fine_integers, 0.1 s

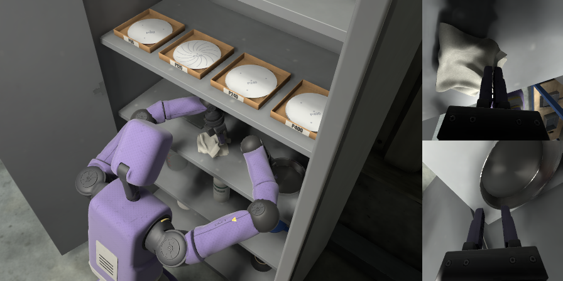R 470 -211 89, 28 -29 -92, 91 -23 35, 24. L 527 31 54, 11 -21 -97, -38 -91 15, 2. Camera -225 -531 1110, 51 42 -75, 63 -78 0
46954,-21092,8872,21817,16387,633,2360,52699,3050,5398,28978,-5503,2197,195

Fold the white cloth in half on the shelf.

46949,-21073,8891,21814,16386,631,2360,52966,4028,6469,28330,-3804,2216,0
